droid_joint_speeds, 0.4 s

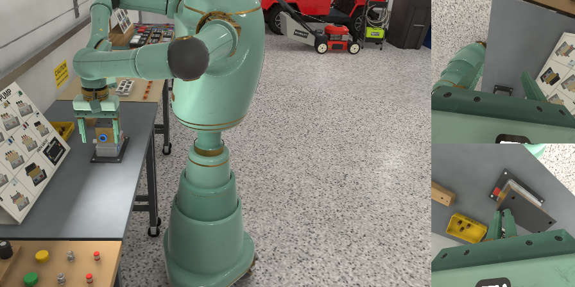R joints 102 15 -119 103 -108 73 -150, 396 -41 1016, 0 1 -100, -57 82 1, 8. L joints 105 66 -113 115 -118 92 -81, 398 328 1070, 0 0 -100, 98 -21 0, 77. Torso joints 442. Base. Camera 331 1276 1567, -24 -84 -49, -97 25 4

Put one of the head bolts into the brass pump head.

[-0.01, -0.01, -0.01, -0.01, 0.00, 0.00, 0.01, 1.00, 0.00, 0.00, 0.00, 0.00, 0.00, 0.00, 0.00, 0.30, 0.000, 0.000, 0.000, 0.000]
